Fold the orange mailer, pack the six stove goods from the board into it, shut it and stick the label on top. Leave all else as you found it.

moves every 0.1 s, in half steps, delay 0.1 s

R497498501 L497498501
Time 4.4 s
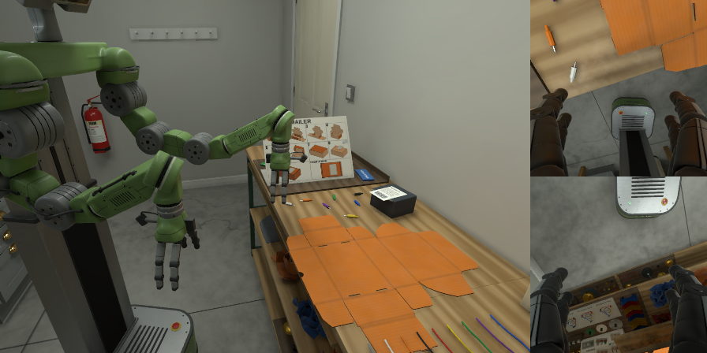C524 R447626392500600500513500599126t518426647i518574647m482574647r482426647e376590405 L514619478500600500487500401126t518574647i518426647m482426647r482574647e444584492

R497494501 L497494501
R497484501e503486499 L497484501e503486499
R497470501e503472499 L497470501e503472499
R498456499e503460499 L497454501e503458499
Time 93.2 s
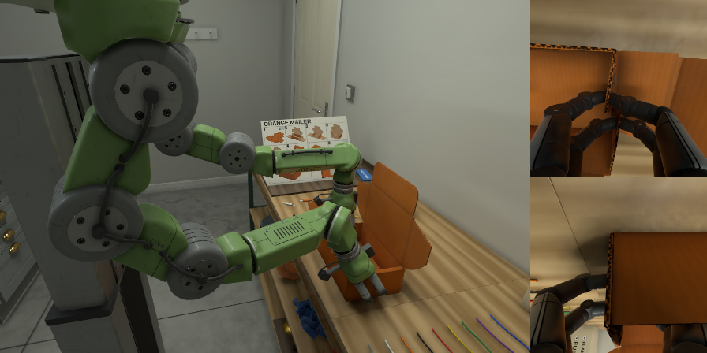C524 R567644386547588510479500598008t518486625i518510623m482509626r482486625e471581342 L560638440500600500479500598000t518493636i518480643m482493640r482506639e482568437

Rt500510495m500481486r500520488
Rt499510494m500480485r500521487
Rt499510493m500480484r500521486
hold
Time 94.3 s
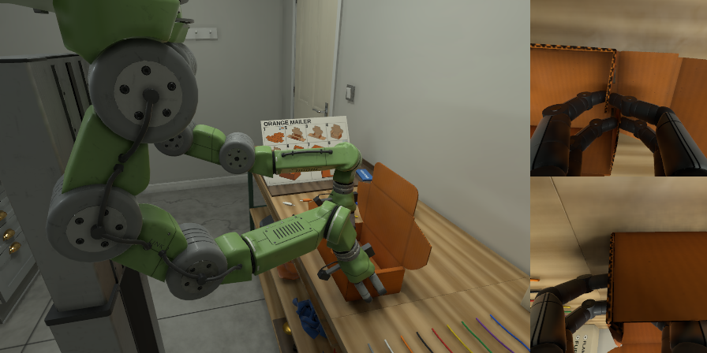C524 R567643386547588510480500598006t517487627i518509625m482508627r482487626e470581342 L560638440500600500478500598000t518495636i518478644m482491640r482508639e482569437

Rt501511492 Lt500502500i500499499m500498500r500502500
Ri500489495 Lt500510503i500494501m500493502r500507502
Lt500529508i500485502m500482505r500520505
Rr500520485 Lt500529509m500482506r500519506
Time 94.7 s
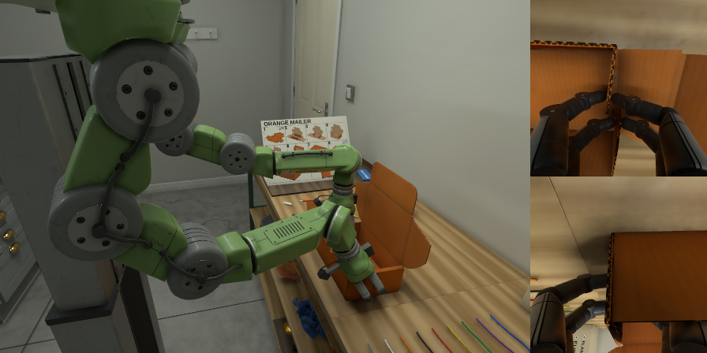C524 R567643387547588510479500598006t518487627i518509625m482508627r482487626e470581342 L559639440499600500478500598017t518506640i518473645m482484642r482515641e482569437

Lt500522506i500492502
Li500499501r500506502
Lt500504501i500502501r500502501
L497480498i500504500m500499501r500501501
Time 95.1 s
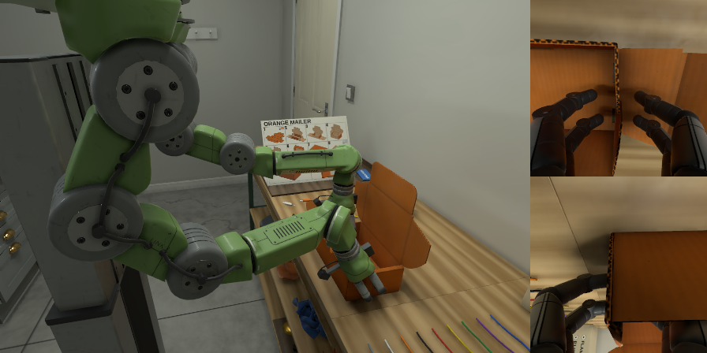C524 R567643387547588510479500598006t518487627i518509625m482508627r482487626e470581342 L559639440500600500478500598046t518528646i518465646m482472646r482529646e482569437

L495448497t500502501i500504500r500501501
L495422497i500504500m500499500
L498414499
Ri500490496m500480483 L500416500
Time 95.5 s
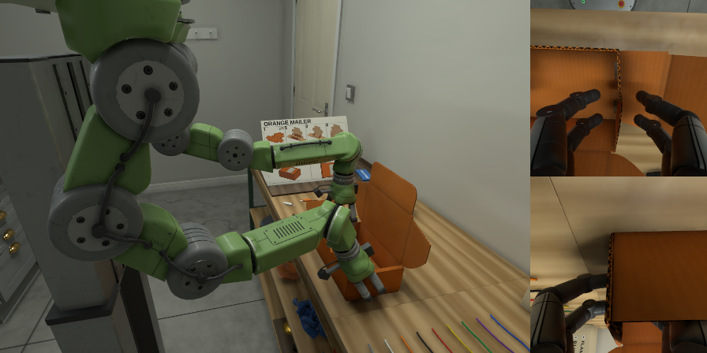C524 R567643387547588510479500598006t518487627i518509625m482508627r482487626e470581342 L559625440500600500478500598044t518530647i518470646m482471646r482530647e481564437

L501418498
L501434498
L501466498
hold
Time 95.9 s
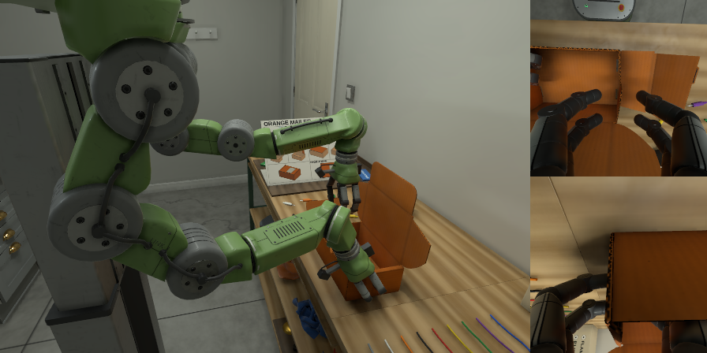C524 R567643387547588510479500598006t518487627i518509625m482509627r482487626e470581342 L560613440500600500478500598044t518530647i518470646m482470646r482530647e482558437

hold
Rt501511491i500490496
hold
hold
L495498497
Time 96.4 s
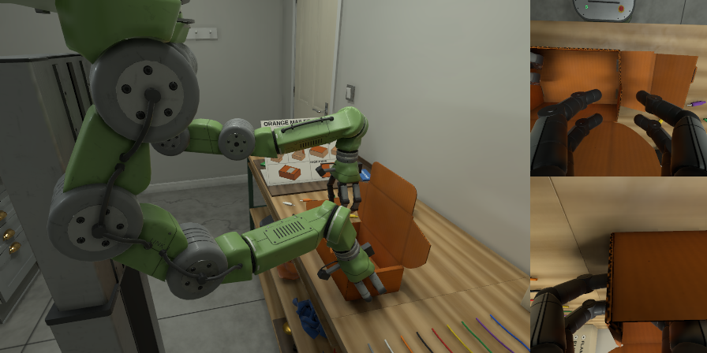C524 R567643387547588510478500598005t518488626i518509625m482509627r482487626e470581342 L560613440500600500478500598044t518530647i518470646m482470646r482530647e482558437

L493496496
hold
hold
hold
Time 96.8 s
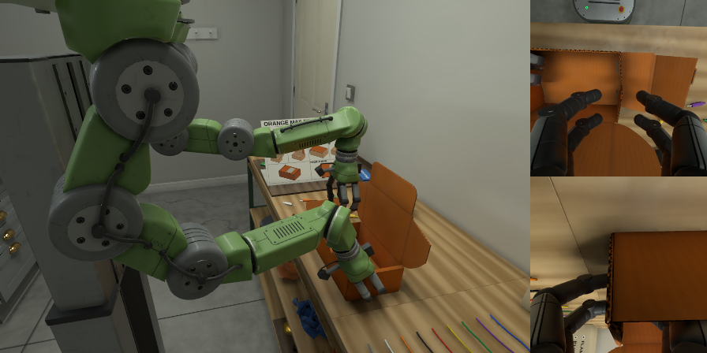C524 R567643387547588510478500598005t518488626i518509625m482509627r482487626e470581342 L559613439500600500478500598044t518530647i518470646m482470646r482530647e482558437

Ri500491497r500521484 Lt500501500i500499500m500499500r500501500
Lt500510503i500490503m500490503r500510503
Lt500526504i500475504m500474504r500525504
Lt500534501i500463501m500463501r500537501
Lt500531497i500465497m500465497r500535497
Lt500519496m500478496
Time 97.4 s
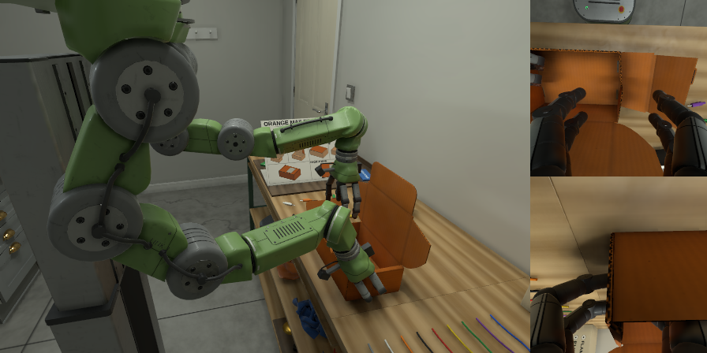C524 R567643387547588510478500598005t518488626i518509626m482509627r482487626e470581342 L559613439500600500478500598111t518563649i518436649m482436649r482564650e482558437

Rm500479482 Lt500511497i500490497r500510497
hold
hold
hold
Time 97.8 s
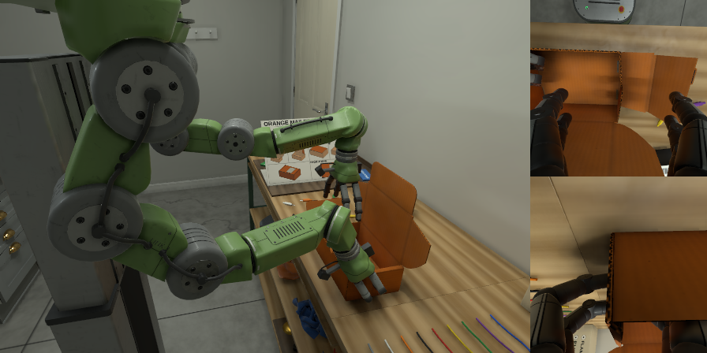C524 R567643387547588510478500598005t518488626i518509626m482509627r482487626e470581342 L559613439500600500478500598126t518574646i518426647m482426647r482574647e482558437

Rt501509493i500493499m500481485r500519486 L514500459485500497500t500492500i500505500m500504500r500496500
Rt501507494i500496501m500484487r500516488 L531502418471502493500t500493500m500505500r500495500
Rt501505495i500499502m500485489r500514490 L541500396465502492500i500505500
Rt501504496i500500501m500487490r500513490 L542498389463502491500t500497500i500504500m500504500r500496500
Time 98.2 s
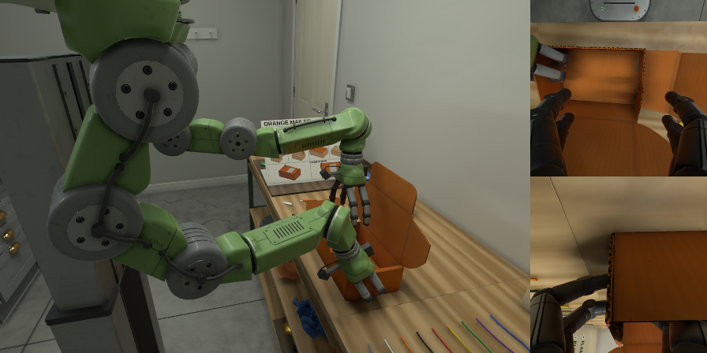C524 R567643387547588510478500598005t518488625i518509627m482509627r482488626e470581342 L564613425502599485479516597120t518567646i518432647m482431647r482569647e485558435

Rt501503497i500501501m500488491r500512492 L542500389460502491500i500505500m500504500r500496500
Rt501502498r500511493 L543506392460502491500t500498500m500504500r500496500
Rt500502499i500501501m500489492r500510493 L542510394462502490500t500498500i500504500m500504500r500496500
Rt500502499m500489493r500509494 L539512394462502490500t500497500i500504500m500504500r500496500
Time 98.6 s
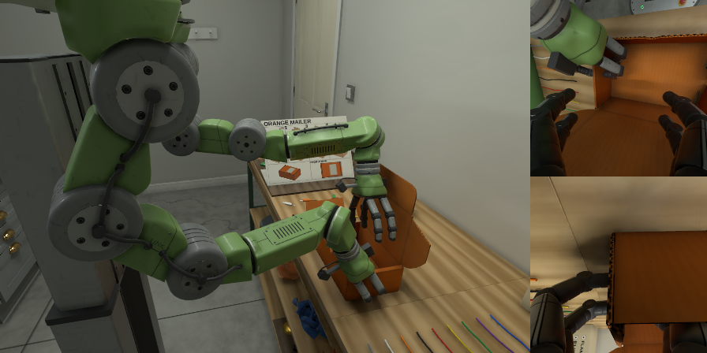C524 R567644387547588510478500598007t519488625i518511628m482509626r482488626e470581342 L574614402507591459482542589112t518564647i518437647m482436647r482564647e492558432

L532524406468502491500i500504500m500504500r500496500
Rt500501499i500500499 L525536421478500493500t500497500i500504500m500504500r500496500
Rt500501500m500490494 L514548440489500495500t500497500i500504500m500504500r500496500
L506548457495500497500t500497500i500504500m500504500r500496500
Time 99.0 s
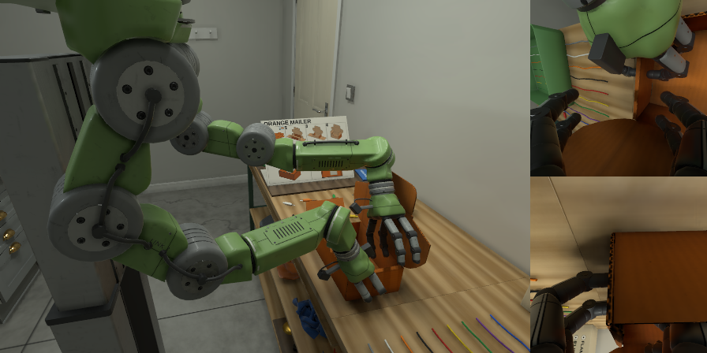C524 R567644387547588510478500598007t519488625i518511628m482509626r482488625e470581342 L579621384509583445484556581103t518560647i518441647m482441647r482559647e497561429

L500532478t500497500i500504500m500504500r500496500
L498512492t500497500i500505500m500504500r500496500
Rr500508495 Lt500497500i500505500m500504500r500496500
Lt500497500i500505500m500504500r500496500
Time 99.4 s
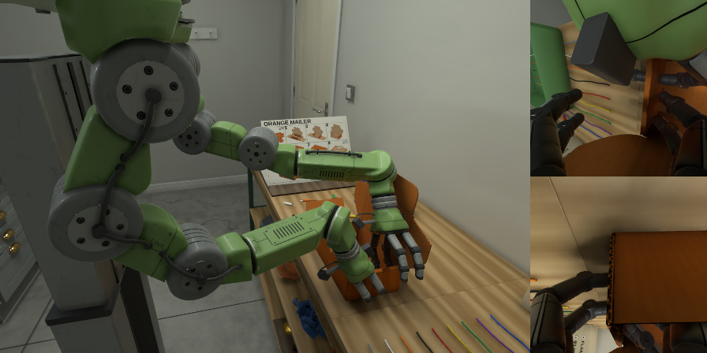C524 R567644387547588510478500598007t519488625i518511628m482509626r482488625e470581342 L580625381510582444485557581094t518557647i518447647m482445647r482555647e497562428

Lt500496500i500505500m500504500r500496500
Lt500496500i500505500m500504500r500496500
Lt500496500i500505500m500504500r500501500
Lt500497500i500505500m500505500r500501500
Rm500491495 Lt500496500i500505499m500505500
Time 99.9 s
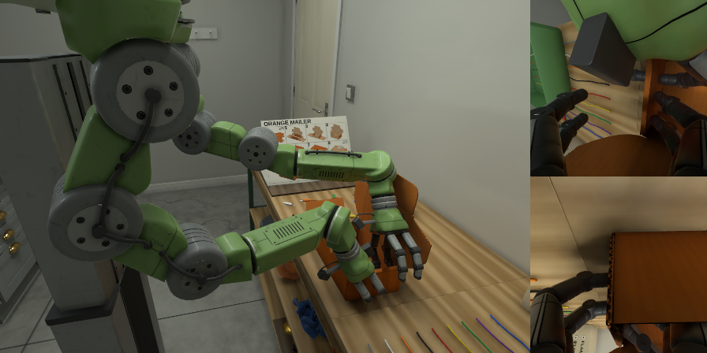C524 R567644387547588510478500598007t519488625i518511628m482509626r482488625e470581342 L580625382510582444485557581081t518552647i518454647m482452647r482554647e497562428

Lt500501500i500505497m500505500
Ri500499499 Li500505494m500505498
Li500505493m500505496
Li500504493m500505493
Li500504493m500505493
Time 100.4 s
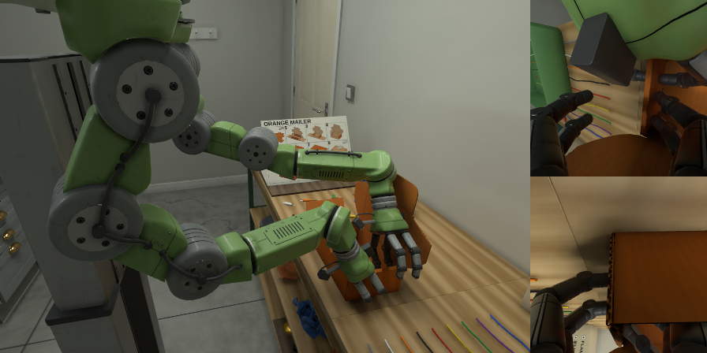C524 R567644387547588510478500598007t519488625i518511627m482509626r482488625e470581342 L580625382510582444485557581075t518553647i518462640m482459644r482554647e497562428

Li500504493m500504493
L497496501i500505493m500504493
L498484503i500505496m500504493
Rt499500500 L500468504i500505498m500505494
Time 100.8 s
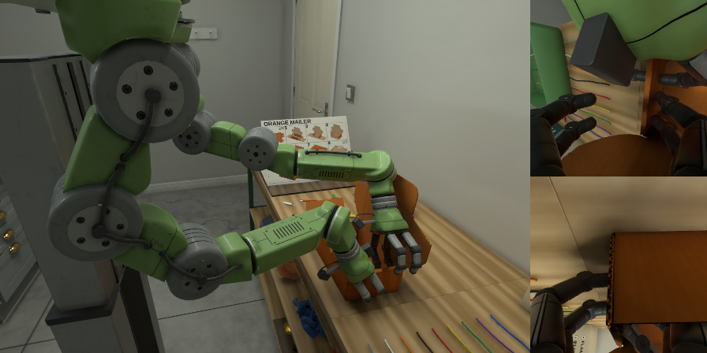C524 R567644387547588510478500598007t519488625i518511627m482509626r482488625e470581342 L580625382510582444485557581069t518553647i518468632m482465635r482554647e497562428

L500464504i500504500m500505497
L498472503i500505500m500505499
L499484502i500505500m500504500
Li500505500m500505500
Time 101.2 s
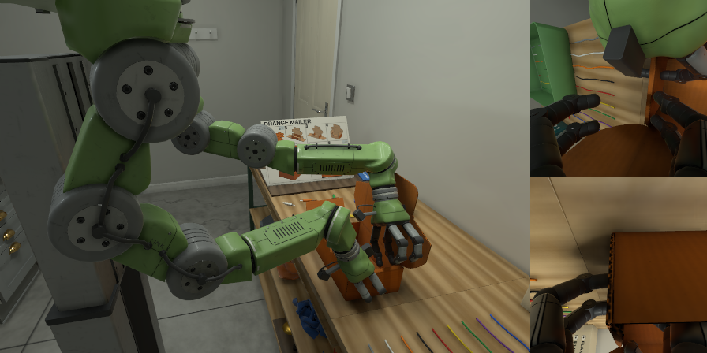C524 R567644387547588510479500598007t518487626i518511627m482509626r482488625e470581342 L580618382510582444485557581064t518553647i518473631m482471631r482554647e497560428

Lt500501500i500505500m500505500
Lt500502500i500505500m500505500
Lt500503500i500505500m500505500
Ri500499499 L497498501t500504500i500505500m500505500
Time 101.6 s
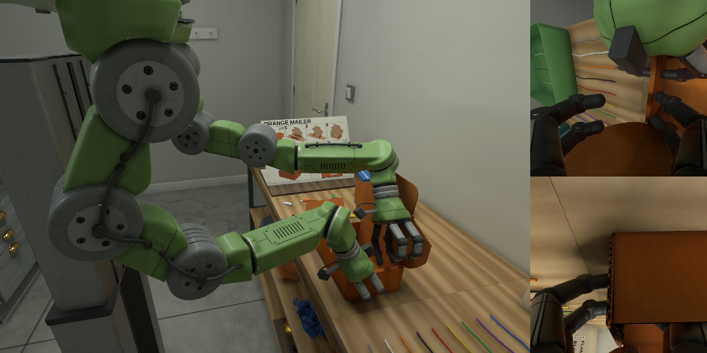C524 R567644387547588510479500598007t518487626i518511627m482509626r482488625e470581342 L580618382510582444485557581059t518554647i518478631m482476631r482554647e497560428

Lt500504500i500505500m500505500
Lt500504500i500505500m500505500
Lt500503500i500505500m500505500
Lt500503500i500505500m500505500
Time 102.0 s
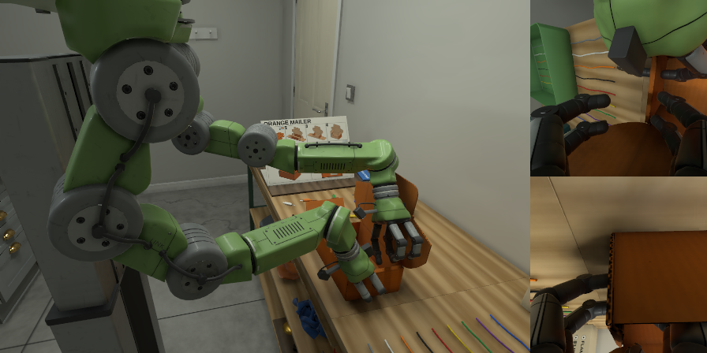C524 R567644387547588510479500598007t518487626i518511627m482509626r482488625e470581342 L580618382510582444485557581059t518559647i518484631m482482631r482554647e497560428

Lt500503500i500505500m500505500
Lt500503500i500505500m500505500
Lt500503500i500505500m500505500
Li500505500m500505500
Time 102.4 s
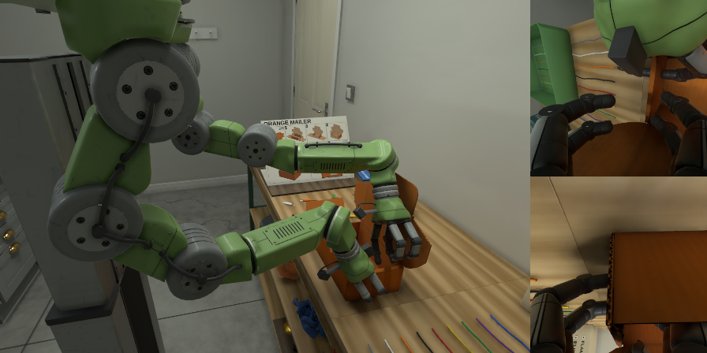C524 R567644387547588510479500598007t518487626i518511627m482509626r482488625e470581342 L580618382510582444485557581057t518562647i518490631m482487631r482554647e497560428

Lt500503500i500505500m500505500
Li500504500m500505500
Rt500500501 Lt500502500i500501499m500501499r500499500
Lt500487503i500510493m500510493r500479500
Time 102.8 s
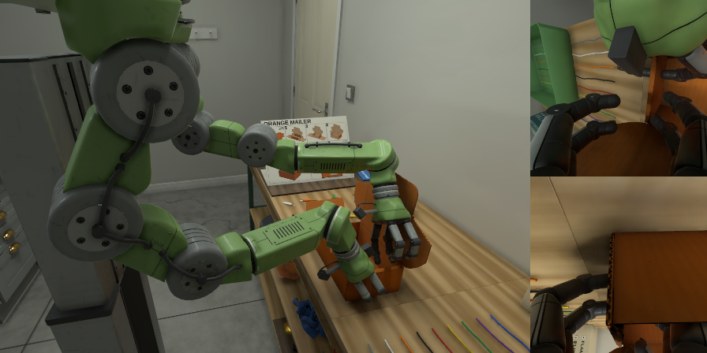C524 R567644387547588510479500598007t518487626i518511627m482509626r482488625e470581342 L580618382510582444485557581055t518566647i518495631m482493631r482554647e497560428

Lt501500500i500501500m500503500r500498500
Rt500501500i500499499 Lt500501499r500496499
Rm500492496 Lr500498495
Lt500502499r500496497
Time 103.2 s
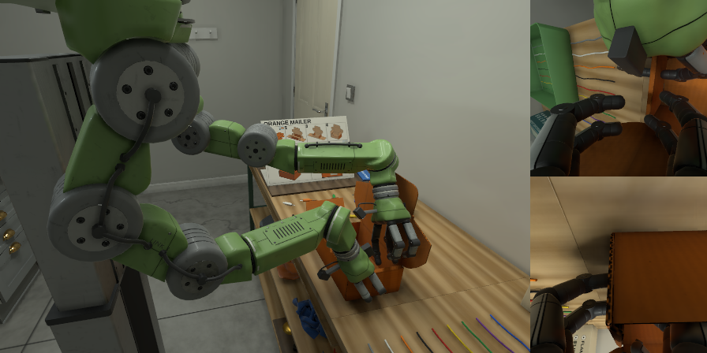C524 R567644387547588510479500598007t518487626i518510627m482509626r482487625e470581342 L580618382510582444485557581051t518564647i518497630m482497630r482546647e497560428

Lr500494494
Lr500495493
Lt500505500r500495493
Lr500496493
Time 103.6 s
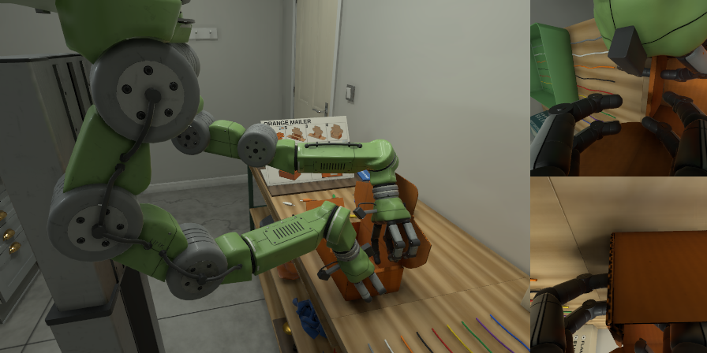C524 R567644387547588510479500598007t518487626i518510627m482509626r482488625e470581342 L580618382510582444485557581053t518565646i518496631m482496631r482538639e497560428

Lr500495493
Lt500503500r500495494
Lr500495497
Lr500496499
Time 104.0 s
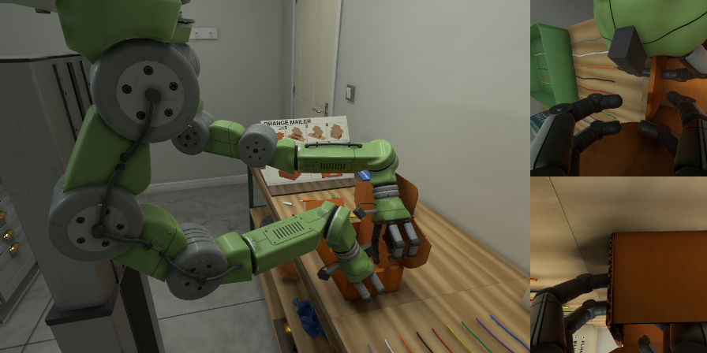C524 R567644387547588510479500598007t518487626i518510627m482509626r482488625e470581342 L580618382510582444485557581059t518571646i518496631m482496631r482532631e497560428

Lt500501500r500495500
Lt500501500r500495500
Rt500501499 Lr500495500
Lt500501500r500495500
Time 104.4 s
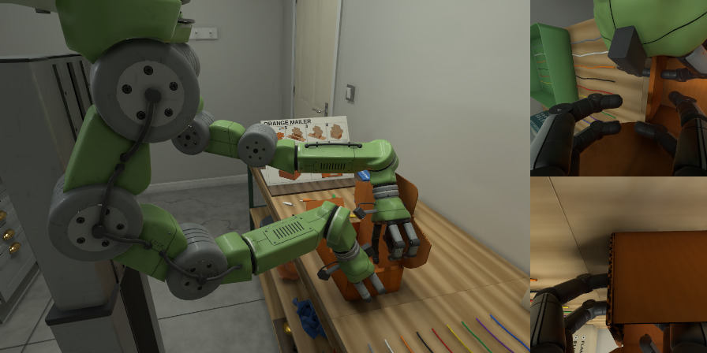C524 R567644387547588510479500598007t518487626i518510627m482509626r482488625e470581342 L580618382510582444485557581060t518573646i518496631m482496631r482526631e497560428

Lr500495500
Lr500495500
Rr500508496 Lr500495500
Lr500495500
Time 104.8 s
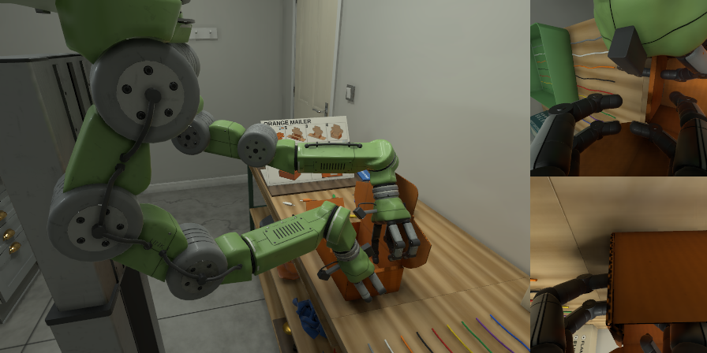C524 R567644387547588510479500598007t518487626i518510626m482509626r482488625e470581342 L580618382510582444485557581061t518573646i518496631m482496631r482521631e497560428

Lr500495500
Lr500495500
Lr500495500
Lr500495500
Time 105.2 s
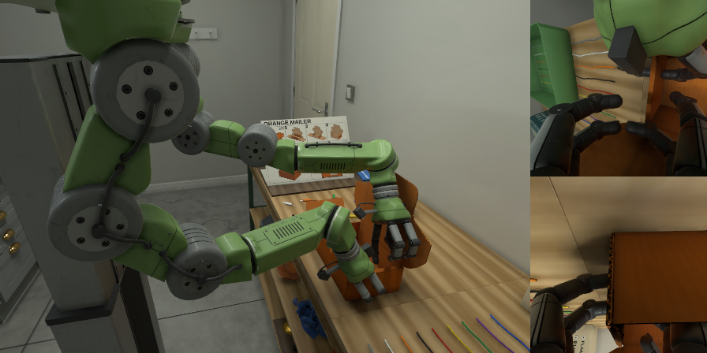C524 R567644387547588510479500598007t518487626i518510626m482509626r482488626e470581342 L580618382510582444485557581061t518573646i518496631m482496631r482515631e497560428

Lr500495500
Lr500495500
Lr500495500
Lr500494500
